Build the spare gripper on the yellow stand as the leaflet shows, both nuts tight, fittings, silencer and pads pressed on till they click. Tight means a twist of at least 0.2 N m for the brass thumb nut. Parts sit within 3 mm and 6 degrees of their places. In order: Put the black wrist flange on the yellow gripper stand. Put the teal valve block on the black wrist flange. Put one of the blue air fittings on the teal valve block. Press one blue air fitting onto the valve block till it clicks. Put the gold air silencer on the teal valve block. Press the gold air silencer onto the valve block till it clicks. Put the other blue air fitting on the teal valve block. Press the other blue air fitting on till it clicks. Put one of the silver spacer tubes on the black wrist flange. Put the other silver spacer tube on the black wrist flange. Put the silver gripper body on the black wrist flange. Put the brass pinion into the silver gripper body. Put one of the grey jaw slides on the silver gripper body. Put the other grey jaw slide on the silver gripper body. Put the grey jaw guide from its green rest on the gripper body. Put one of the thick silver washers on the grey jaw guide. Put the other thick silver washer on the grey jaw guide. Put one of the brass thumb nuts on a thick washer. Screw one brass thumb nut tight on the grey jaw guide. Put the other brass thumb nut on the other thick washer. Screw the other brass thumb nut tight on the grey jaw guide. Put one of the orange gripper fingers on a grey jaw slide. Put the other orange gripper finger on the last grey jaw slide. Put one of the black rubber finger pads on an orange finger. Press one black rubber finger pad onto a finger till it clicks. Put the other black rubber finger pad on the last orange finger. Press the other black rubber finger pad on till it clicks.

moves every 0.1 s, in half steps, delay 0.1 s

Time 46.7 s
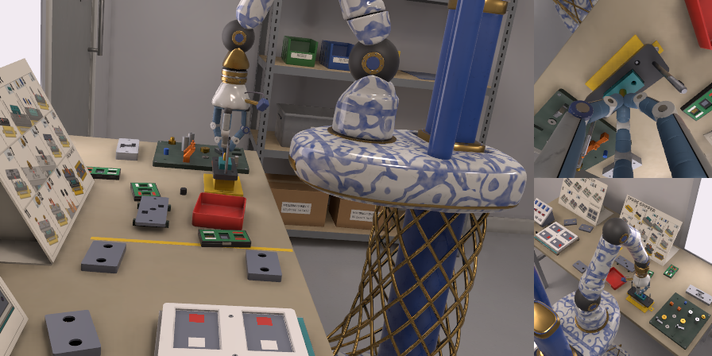C517 R486585588500600500409500458000t500493648i507505648m493504648e524450591

R500504500i494496496m506496496
R500510500t500506497i493496496m507496496
R500514500
R500516500t500508497i491494495m509494495
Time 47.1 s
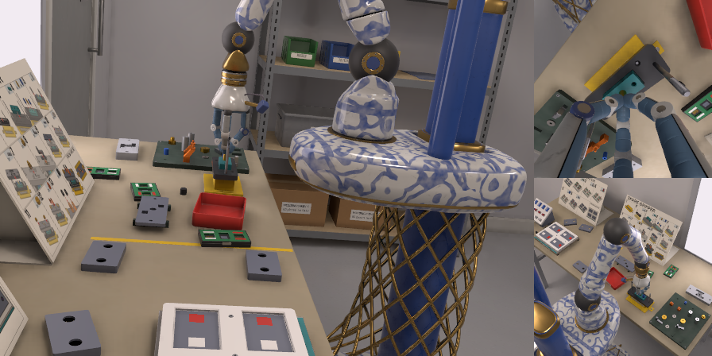C517 R486586588500600500409500458000t500493647i507504647m494504647e523451591

R500520500
R500522500499500499500
hold
hold
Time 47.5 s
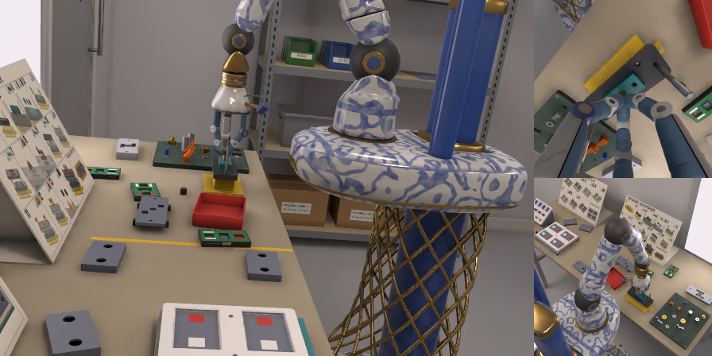C517 R486586588500600500409500458000t500494647i507504647m494504647e522451591

R500514500
R500506500
R501502499
R500502500i491495495
R500502500t500503497i494497496m505496496
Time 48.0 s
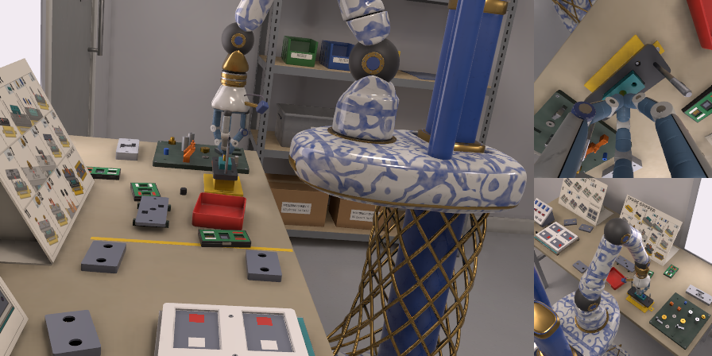C517 R486586588500600500409500458000t500494647i506504647m494504647e523451591

Rt500497498i501500498m499500498
Rt500493499i506503499m494503499
Rt500493500i506503500m494503500
hold
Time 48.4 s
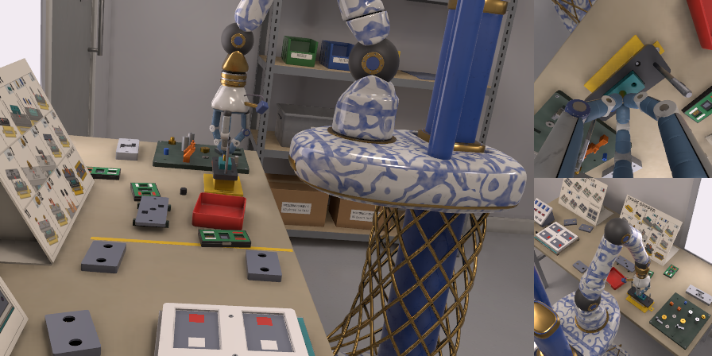C517 R486586588501600500409500458010t500487646i511506646m489506646e523451591

hold
hold
R500498500
R500484500
R499466501t500497500i502501500m498502500
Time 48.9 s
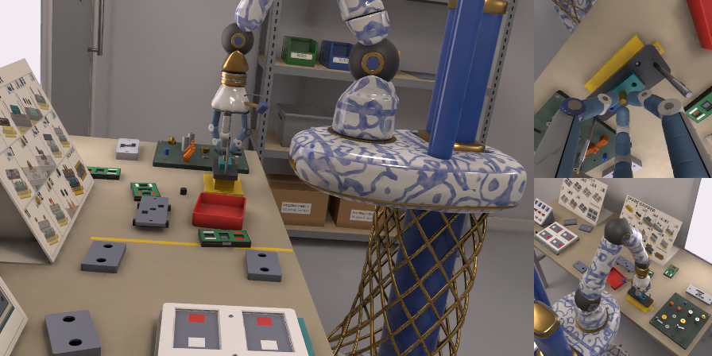C517 R486585588501600500409500458013t500486647i512507647m488507647e524450591

R489442512t500496500i504502500m496502500
R479428527
R461440546500498500500
R444462561i501501500
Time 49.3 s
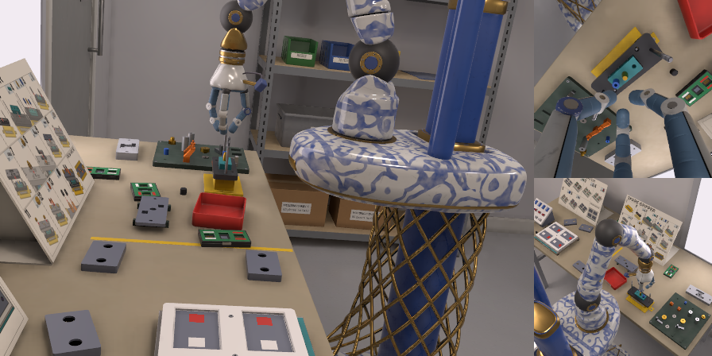C517 R479571595500600499410500457021t500482647i516509647m484509647e533446592

R435482569500498500500
R434496573
R436508573500498500500
R436518573
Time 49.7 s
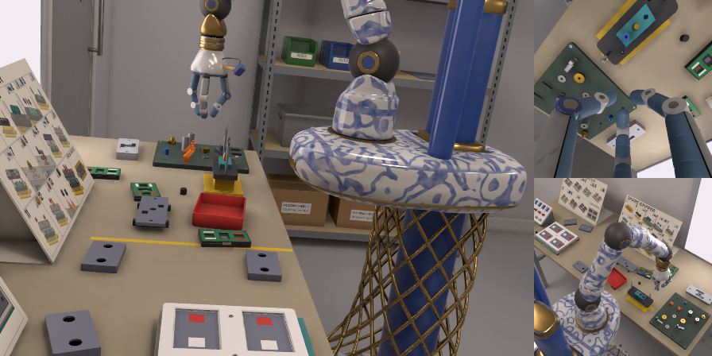C517 R465571611501600498410500456021t500482647i516509647m484509647e524451599

R438532569501498501500
R441544563
R447556558e446554545
R452566554
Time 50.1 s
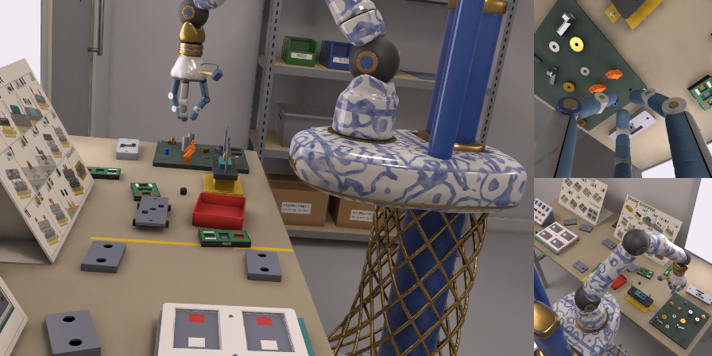C517 R453579623501600498411500455021t500482647i516509647m484509647e512462609

R455570548
R458568543
R468552534
R480534523
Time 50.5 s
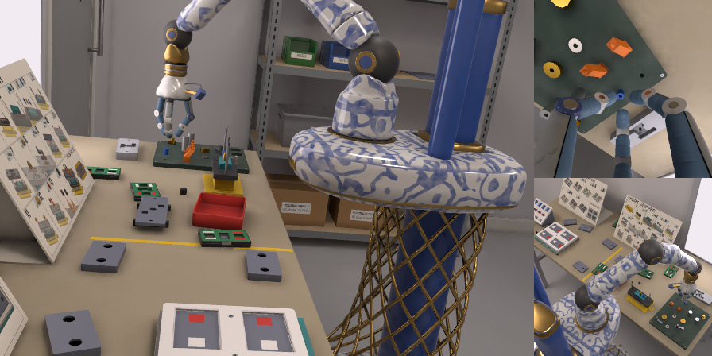C517 R444593633501600498411500455021t500482647i516509647m484509647e502475616

R491516511
hold
hold
hold
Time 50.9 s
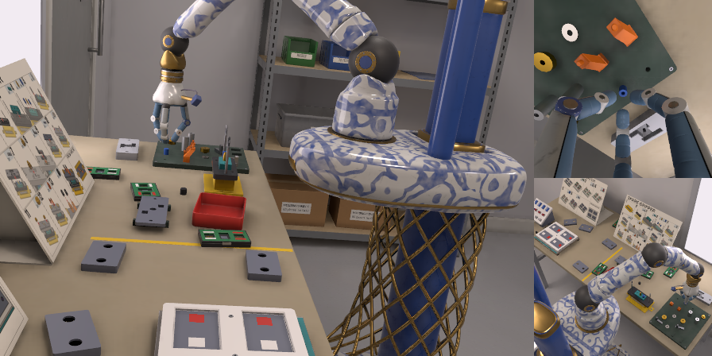C517 R443595634500600499410500455021t500482647i516509647m484509647e501477617

R500514500
R501528499
R501532499
R500528500t500503500i498499500m503499500
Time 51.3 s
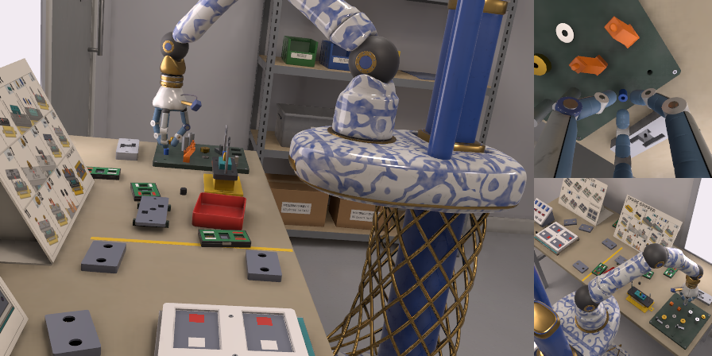C517 R443601634500600499410500455021t500482647i516509647m484509647e499480618

R500522500t500505500i496497500m505498500
R499512499
R499504499t500505500i495497500m505497500
Rt500505500i495498500m505497500
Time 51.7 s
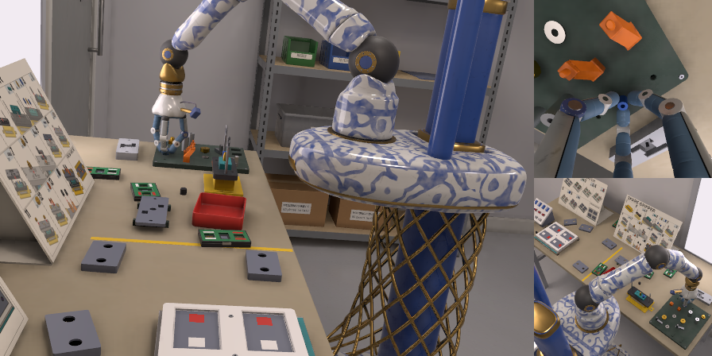C517 R443603634500600499410500455012t500487647i512507647m488507647e498482618

Rt500501500i495498500m501499500
R500500500t500502499i498499499m503498498
R500498500t500505497i494496496m507495495
R500484500t500507497i493496495m509495495
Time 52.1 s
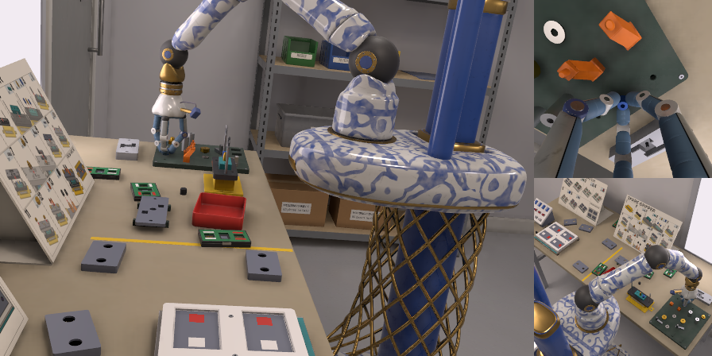C517 R443603634500600499410500455009t500487647i511506647m489507647e498482618

R500462500t500505497i494496496m507496496
R500432500m506496497
R504410499
R513404488501496499500t500506498
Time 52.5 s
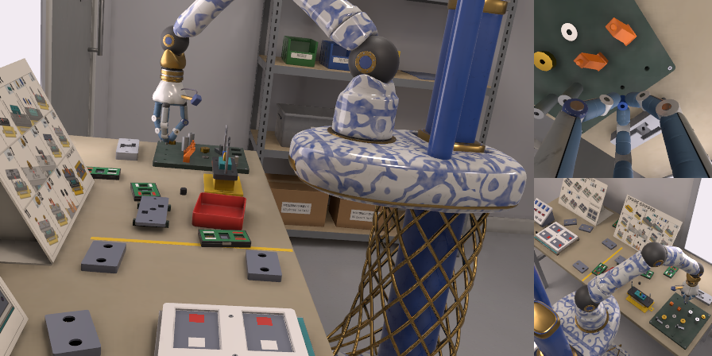C517 R443590634500600499411499455008t500488646i510506646m490506647e503474616

R521408476501492499500t500507497i493496496m507495496
R537428454499486499500i493495496m508495496
R553450436499480499500
R561474427499478499500
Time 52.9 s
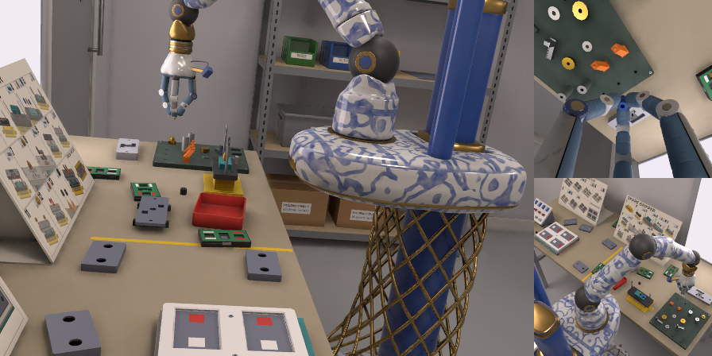C517 R453573623499600500417499444008t500488647i510506646m490506647e514460609

R564492422499476499500
R565500420500476497500
R565500420499476496500
R565500420497476497500
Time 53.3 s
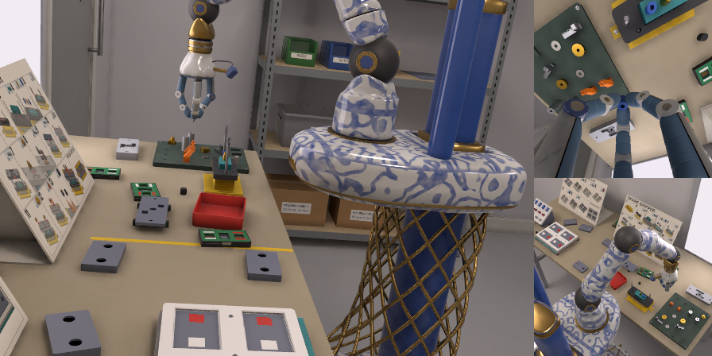C517 R466572607500600500427500432008t500488647i510506646m490506647e523452601

R565502420499476499500
R565504420499476499500
R564510422499476499500
R553534434499480499500
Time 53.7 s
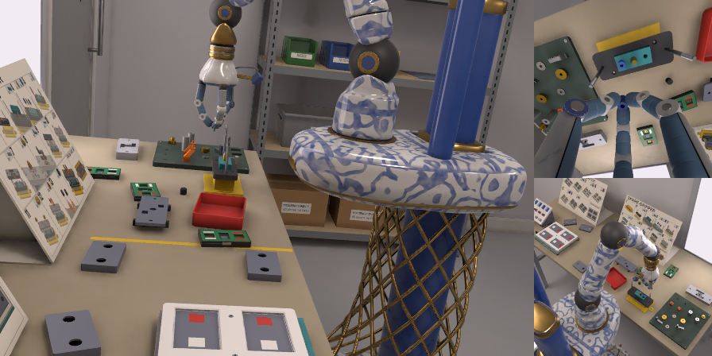C517 R480573590500600500440500420008t500488647i510506646m490506647e532447593

R540556448499484499500
R523556472
R511542488499496499500
R504522496m507494496
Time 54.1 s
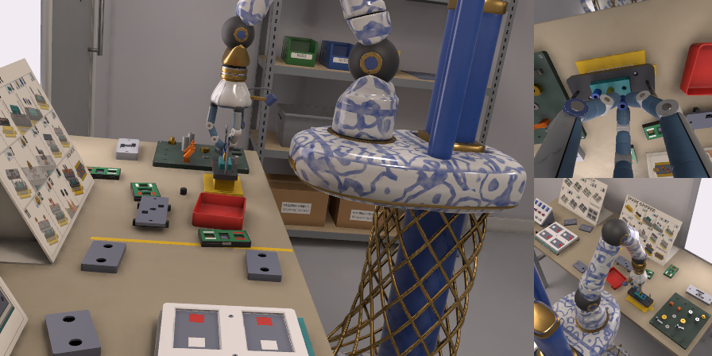C517 R487585583501600500447500415008t500488647i510506646m490506647e524450592

R500508500t500506497i494495497m506494496
Rt500505497i496496497m505495497
hold
hold
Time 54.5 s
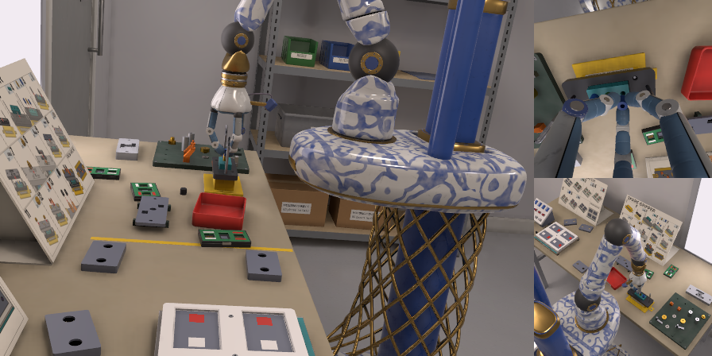C517 R487586583501600499447500415009t500487646i511505646m490506647e523451592

Rt500506498
R500502500
R500508500
R500510500
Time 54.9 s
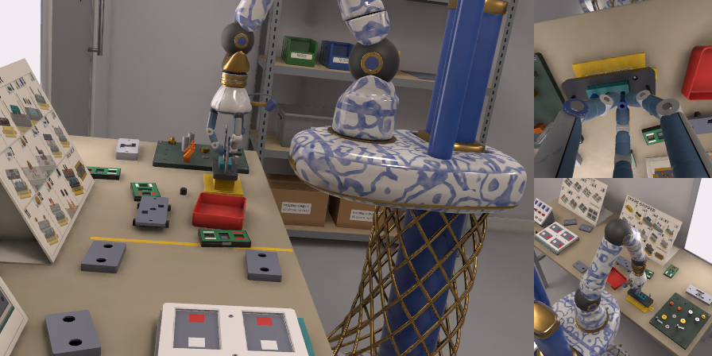C517 R486587583501600499447500415009t500487647i511505646m490506647e522451592

R500510500
R501510499
R500508500
R500508500
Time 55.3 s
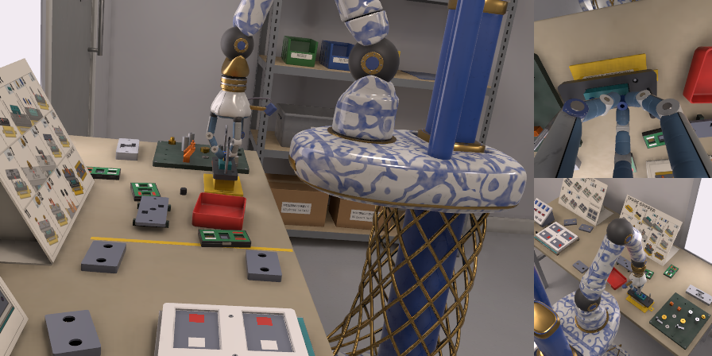C517 R487588583501600499447500415009t500487647i511505646m490506647e520452592

R500506500
R500504500
hold
hold
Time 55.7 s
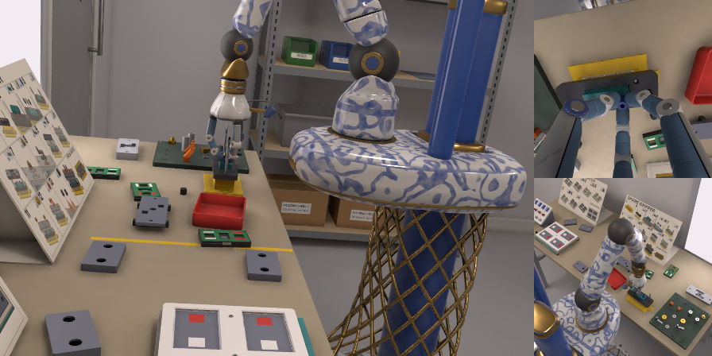C517 R486589583501600499447500415009t500487647i511505646m489506647e519453592

hold
Rt500503499i498498499m503498499
Rt500501500i499500500m501500500
Rt500499500i501500500m499500500
Rt500498500i502501500m498501500
Rt500497499
Rt500497500i503501500m497501500
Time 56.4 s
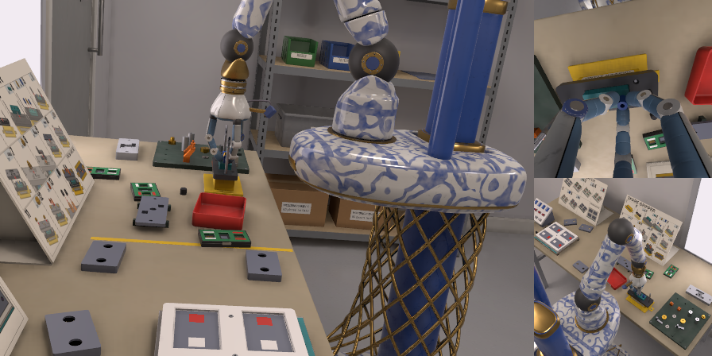C517 R486589583501600499447500415012t500486647i512506646m488507647e519453592

Ri502501500
Rt500499500i501501500m498501500
Ri501501500
hold
R500496500
R500488500i500501500
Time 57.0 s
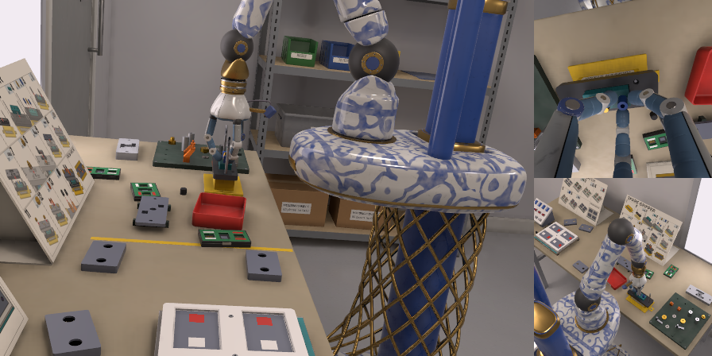C517 R486589583501600499447500415018t500483647i515508646m485508647e520453592

R500482500
R501482501
R501486501
hold
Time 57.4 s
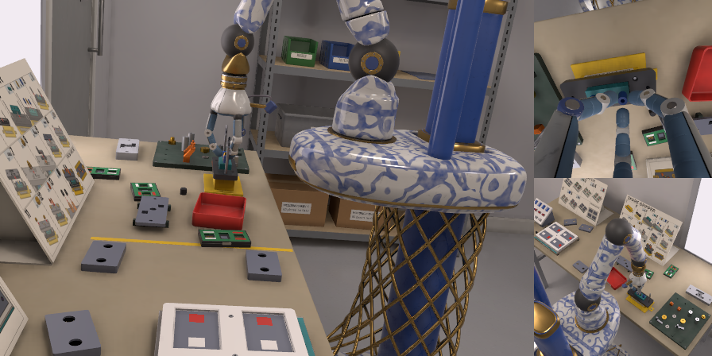C517 R487586583501600500447500415018t500483647i515508646m485508647e523451592

hold
Rt500503500i498499500m504498499
Rt500505500i496498500m506497499
Rt500505500
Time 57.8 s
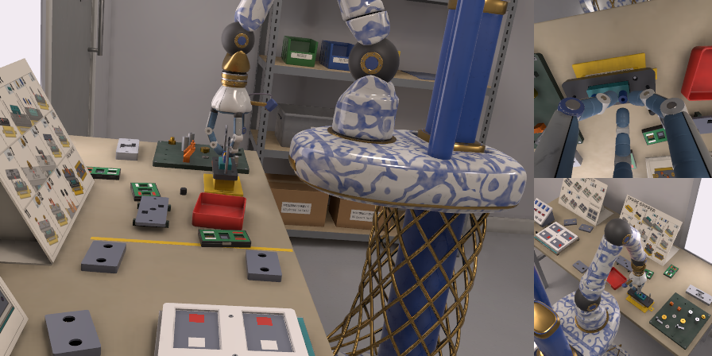C517 R487586583501600499447500415013t500486647i513508647m488507647e523451592

Rt500505500i496498500m504498500
Rt500505500i496497500m504498500
Rt500505500i496497500m504498500
Rt500505500i496497500m504498500
